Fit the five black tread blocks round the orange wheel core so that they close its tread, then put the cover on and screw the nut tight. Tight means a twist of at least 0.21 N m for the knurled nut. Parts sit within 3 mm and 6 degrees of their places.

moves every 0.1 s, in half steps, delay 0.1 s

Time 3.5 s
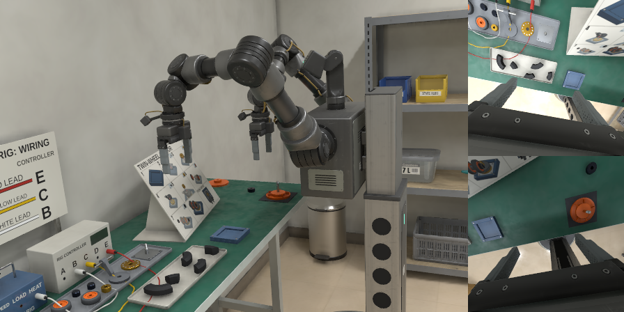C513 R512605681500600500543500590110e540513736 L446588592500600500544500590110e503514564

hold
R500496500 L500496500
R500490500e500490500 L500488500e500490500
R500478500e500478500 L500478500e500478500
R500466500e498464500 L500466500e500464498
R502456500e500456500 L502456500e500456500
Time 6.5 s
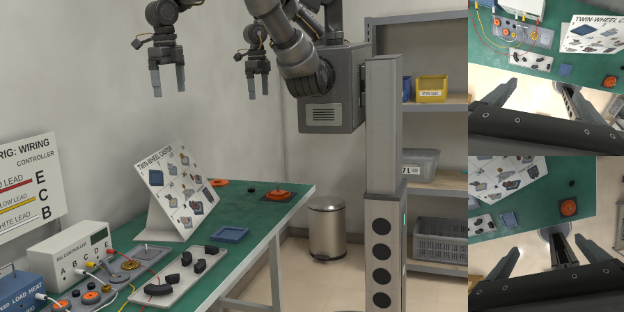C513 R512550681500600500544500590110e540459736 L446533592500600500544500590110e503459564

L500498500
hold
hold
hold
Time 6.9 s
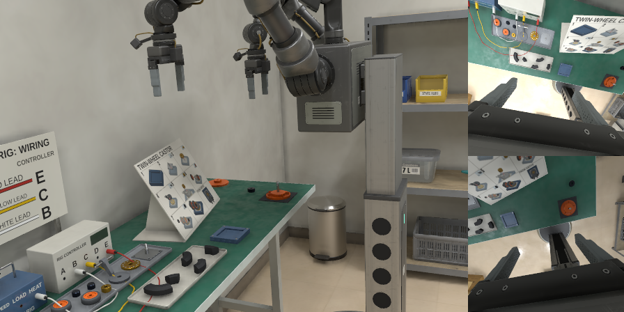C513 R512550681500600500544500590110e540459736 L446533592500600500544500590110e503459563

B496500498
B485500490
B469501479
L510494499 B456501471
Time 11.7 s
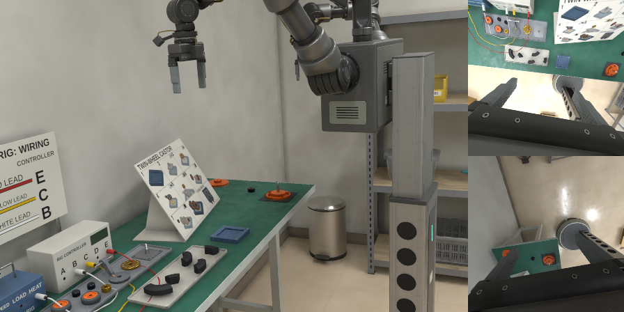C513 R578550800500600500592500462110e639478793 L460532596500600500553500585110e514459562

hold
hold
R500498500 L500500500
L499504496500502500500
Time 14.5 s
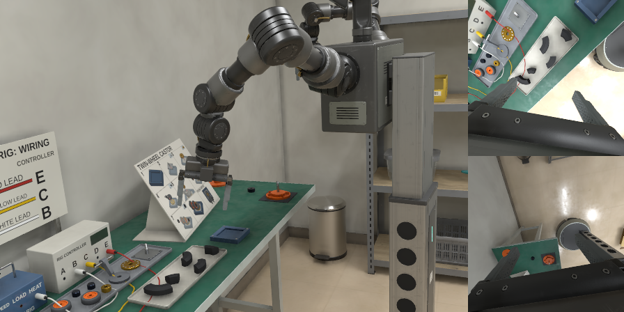C513 R578550800500600500592500462110e639478792 L465609557481598506598518512110e517502524

L524578546515442480500e475602493
L519568553511448481500e467592506
L514562558507452481500
L509552564504458482500
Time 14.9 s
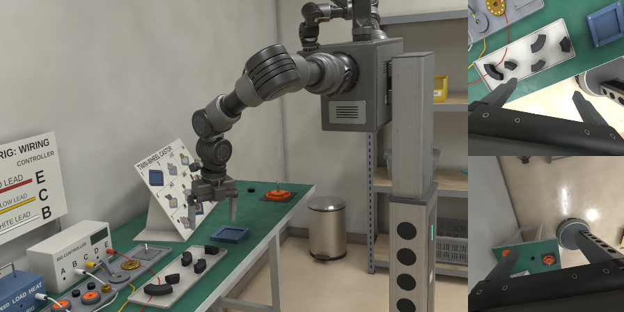C513 R578550800500600500592500462110e639478793 L469624565490599511586503550110e513521522

L503542565502464484500
L499532563500468488500
L494522558495472489500e453552536
L491516553495474491500e450534542
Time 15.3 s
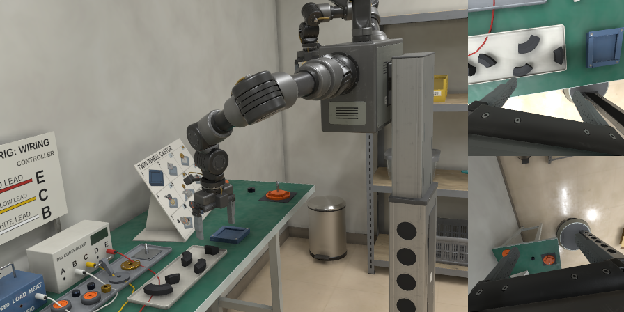C513 R578550800500600500592500462110e639478792 L470633577498599511570494571110e504534527

L486508546493478495500
L484504540492480497500e454510542
L485500536492484497500
L482496530492486499500
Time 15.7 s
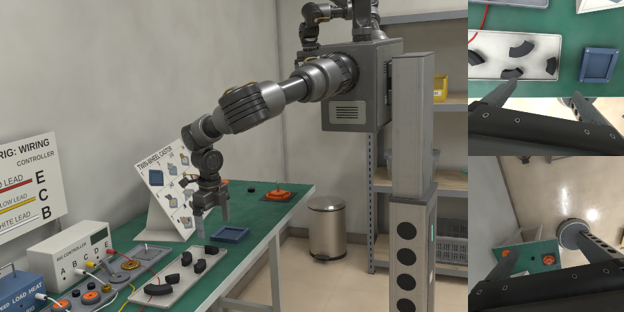C513 R578550800500600500592500462110e639478793 L468635586501600507558494581110e495540534

L487496524492488501500e469502534
L487496518494488501500
L488494514496492501500
L492496511496494501500
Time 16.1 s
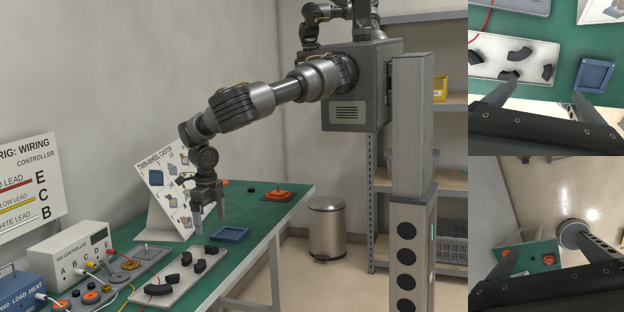C513 R578550800500600500592500462110e639478793 L465634591501600502551498586110e489540541

L495496507
L497498504e493494507
hold
hold
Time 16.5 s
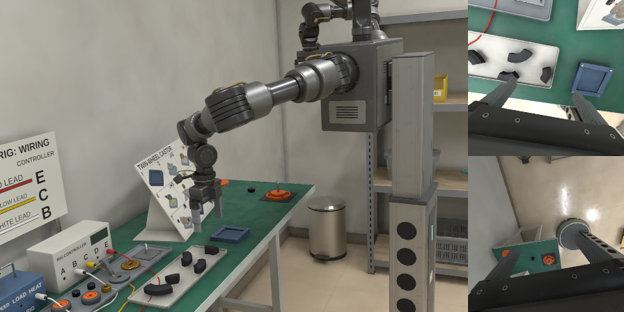C513 R578550800500600500592500462110e639478793 L464634593500600500548500588110e487540543

hold
hold
hold
L500508500500500500460
L502518500500500500460
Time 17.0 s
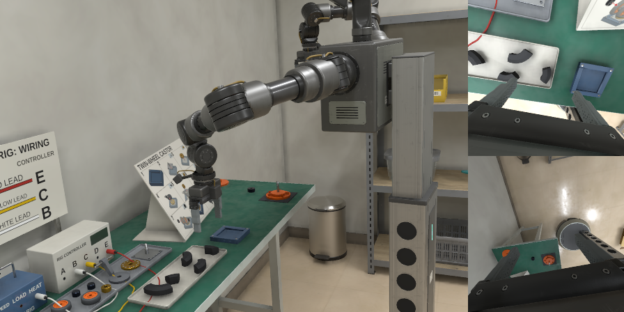C513 R578550800500600500592500462110e639478793 L464634593500600500548500587110e487540543

L502522500500500500460
L500522500500500500460
L498520500500500500460
L500524500500500500464
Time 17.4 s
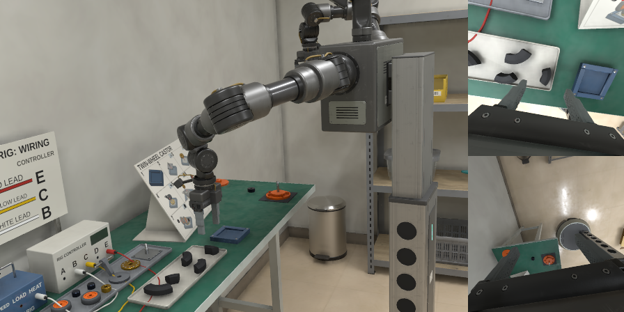C513 R578550800500600500592500462110e639478793 L464638593500600500548500587067e487541544

L502524500
L502524500
L500524500
L500528500
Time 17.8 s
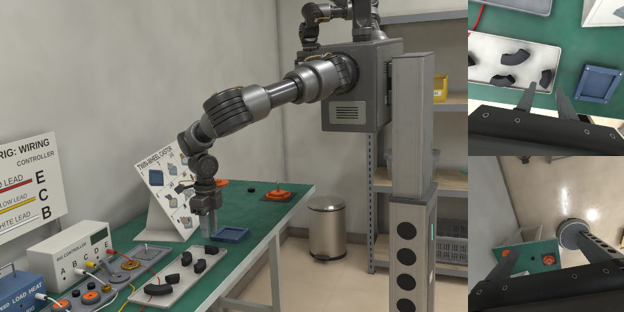C513 R578550800500600500592500462110e639478793 L464642593500600500548500587038e486543545

L500536500
L500544500
L500546498
L500542498
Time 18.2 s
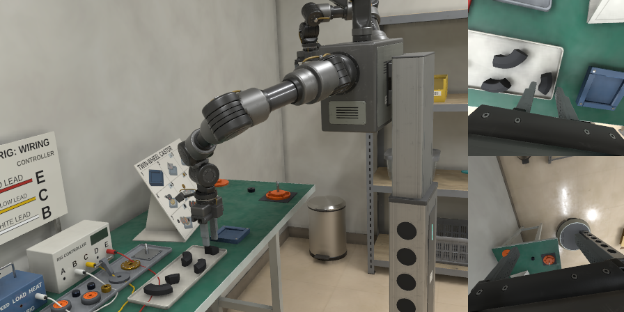C513 R578550800500600500592500462110e639478793 L464650593500600500548500587038e485546546

L500524498
L500510500
hold
hold
L500500500500500500462
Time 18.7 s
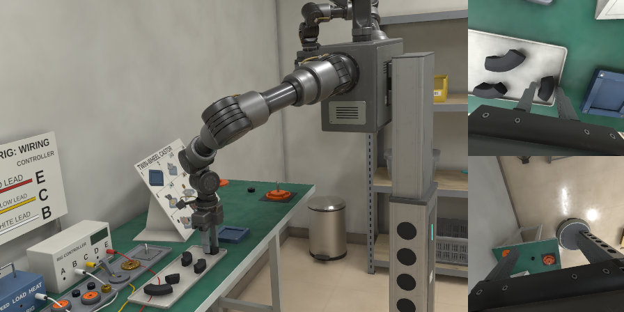C513 R578550800500600500592500462110e639478793 L464654593500600500548500587038e485549548

hold
hold
hold
hold
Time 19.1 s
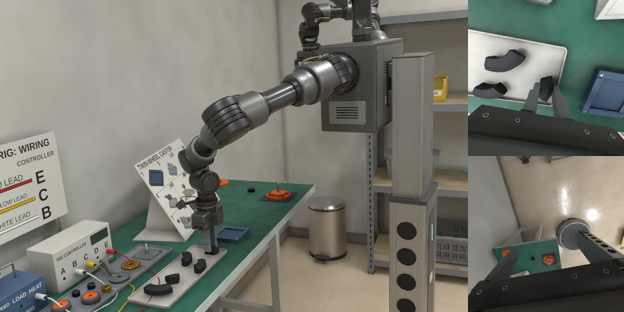C513 R578550800500600500592500462110e639478793 L464654593500600500548500587024e485549548

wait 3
L502480500
L502456500500502500500
L503428506500514500500
L506414513500524500500
L514422532500532500500
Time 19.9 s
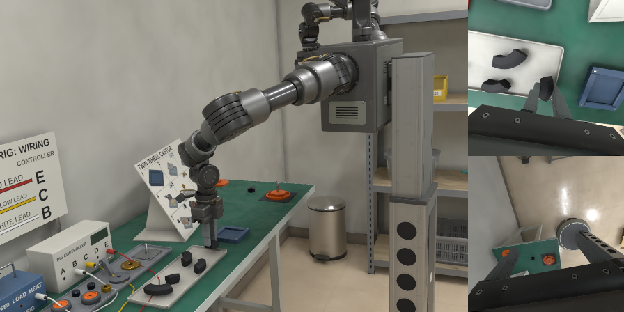C513 R578550800500600500592500462110e639478793 L464647593500600500551500586024e486545546

L520444545498532500500e484480516
L520466547498528498500
L513480536498520498500
L507492521
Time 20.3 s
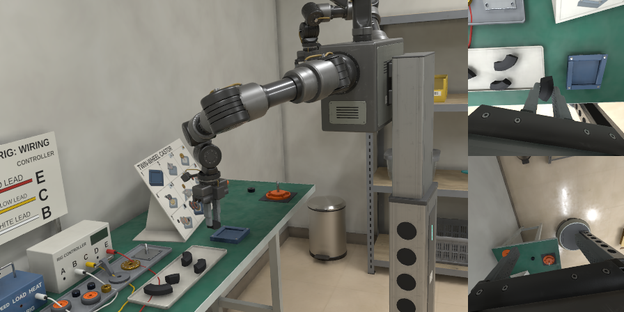C513 R578550800500600500592500462110e639478793 L467635600500600500567500574024e484541548

L505498509500504500500
hold
hold
hold
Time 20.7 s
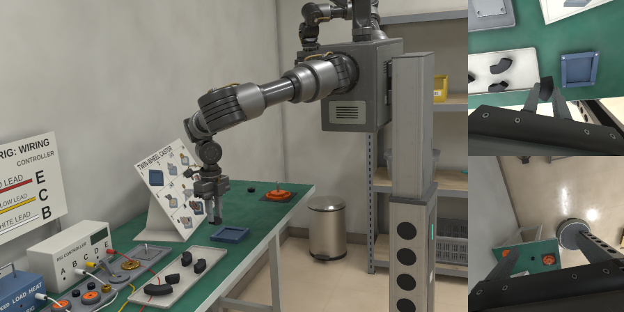C513 R578550800500600500592500462110e639478793 L468634603500600500570500571024e482541550

L507500521500508500500
L516500545500516500500
L530498577500526500500e464508560
L539496596500530500500e452496584
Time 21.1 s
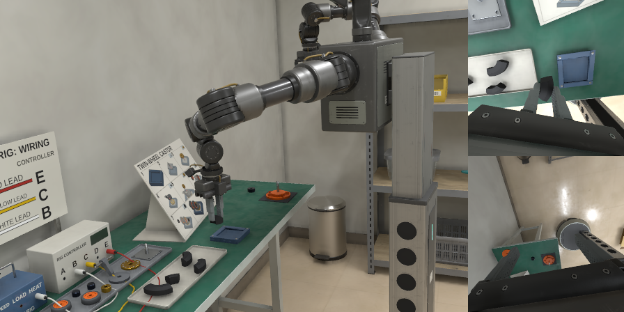C513 R578550800500600500592500462110e639478793 L470634606500600500574500568024e481542552

L548496609500536500500e445484608
L549498612500538500500e447484618
L550500610500538500500e455484625
L550500604500538498500
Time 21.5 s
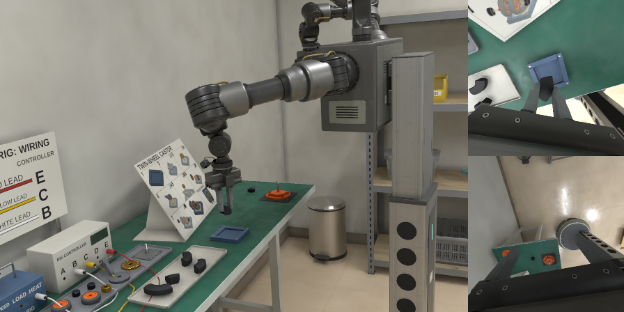C513 R578550800500600500592500462110e639478793 L478634626500600500587500550024e471541571

L552500604500538498500e475498626
L556502607500538498500e482494635
L556500609502538500500e491484642
L556498609502540500500
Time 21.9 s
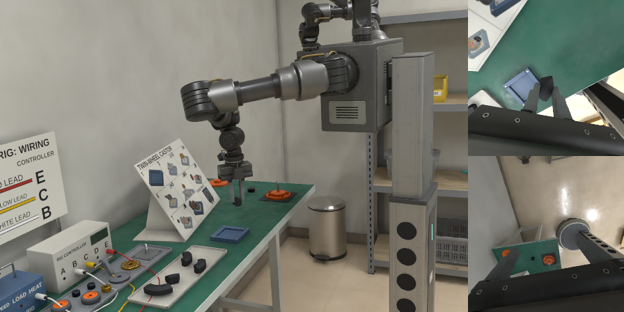C513 R578550800500600500592500462110e639478793 L487634646501600500596500527024e466540596

L556498607500540500500
L556500607500538500500
L560502605500538500500e527504627
L563502601502538500500
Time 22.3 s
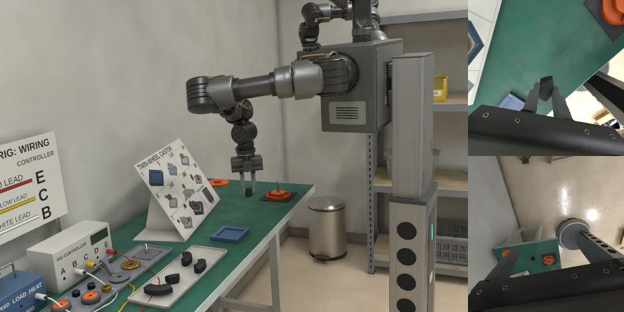C513 R578550800500600500592500462110e639478792 L498634666500600499600500501024e467539621

L569500598502538500500
L574500595500538500500
L579500590500538500500
L581498586500538500500e561498603
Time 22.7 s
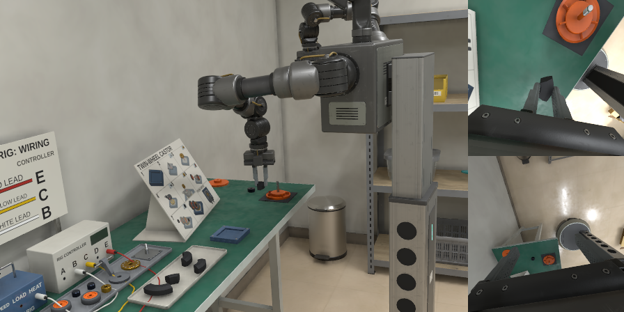C513 R578550800500600500592500462110e639479792 L511634686500600500597500476024e475540644

L583498586502540500500
L580502582502538500500
L577522573502534500500
L566540562500528500500
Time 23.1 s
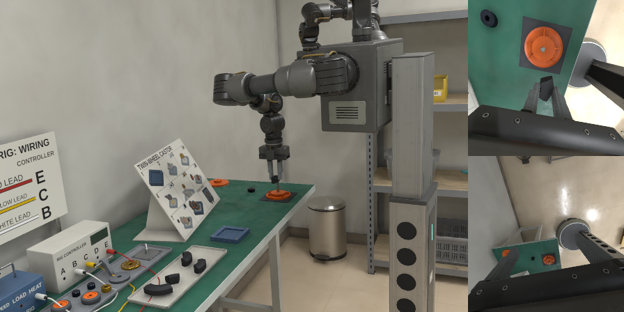C513 R578550800500600500592500462110e639478793 L526634702500600500588500452024e487541663

L543552538500518500500
L518546519
L502530502502502500500
hold
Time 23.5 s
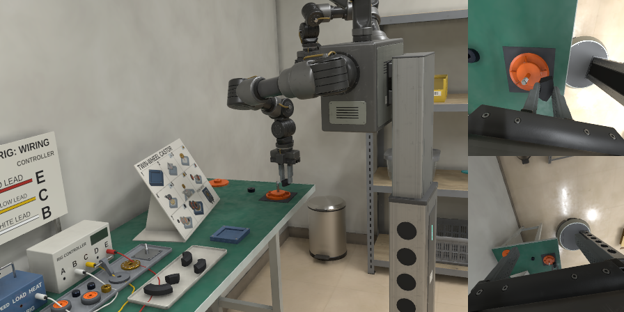C513 R578550801500600500592500462110e639478793 L536642711500600499580500440024e497547672

L498502498
hold
hold
hold
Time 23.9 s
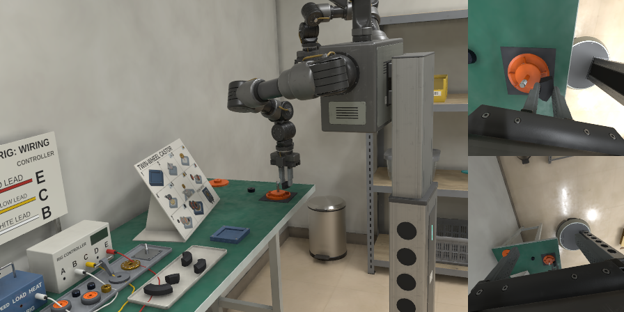C513 R578550800500600500592500462110e639478793 L535644710500600500580500440024e497548672

hold
hold
hold
L502514498500504500500
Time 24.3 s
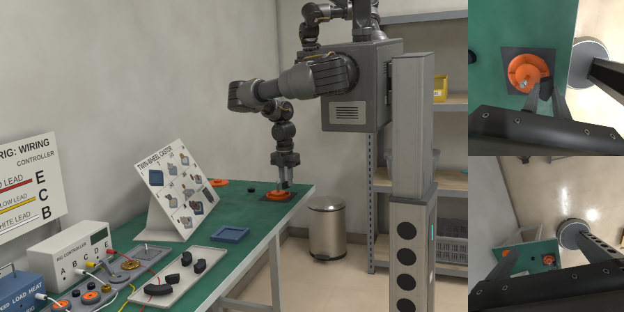C513 R578550800500600500592500462110e639478793 L535644711500600500580500440024e497548672

L503530496500506500500e508512503
L503536496500506500500
L502532500
L502524500
